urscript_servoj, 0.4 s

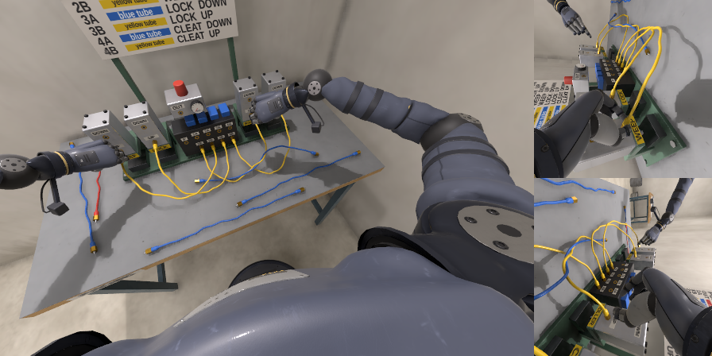R joints 64 54 -67 103 94 -42 -82, 593 -145 188, 69 16 -71, -23 97 -1, 13, tips 15 27 124, 15 66 125, 6 44 74, -10 40 66, -21 39 59. L joints 94 70 -114 96 128 -22 -103, 597 327 138, 66 7 -75, -9 100 0, 2, tips 15 -35 123, 16 -59 124, 6 -45 62, -10 -42 56, -22 -42 51. Torso joints 753. Base. Camera 115 -20 599, 50 -16 -85, -30 -95 0
servoj([1.1204, 0.9418, -1.1756, 1.7899, 1.6482, -0.7265, -1.4317]) # right
rq_move(221) # right
set_thumb([0.015, 0.027, 0.124]) # right
set_index([0.015, 0.066, 0.125]) # right
set_middle([0.006, 0.044, 0.074]) # right
set_ring([-0.010, 0.040, 0.066]) # right
set_little([-0.021, 0.039, 0.059]) # right
servoj([1.6376, 1.2237, -1.9915, 1.6811, 2.2291, -0.3820, -1.7988]) # left
rq_move(250) # left
set_thumb([0.015, -0.035, 0.123]) # left
set_index([0.016, -0.059, 0.124]) # left
set_middle([0.006, -0.045, 0.062]) # left
set_ring([-0.010, -0.042, 0.056]) # left
set_little([-0.022, -0.042, 0.051]) # left
set_torso([0.753])
set_base([0.000, 0.000, 0.0000])

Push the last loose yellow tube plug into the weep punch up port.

set_middle([0.006, 0.044, 0.075]) # right
servoj([1.6436, 1.1935, -1.9778, 1.6245, 2.2576, -0.4642, -1.7816]) # left
rq_move(255) # left
set_thumb([0.016, -0.041, 0.122]) # left
set_index([0.016, -0.054, 0.122]) # left
set_ring([-0.011, -0.042, 0.056]) # left
set_little([-0.021, -0.042, 0.051]) # left
set_base([0.000, 0.000, 0.0005])
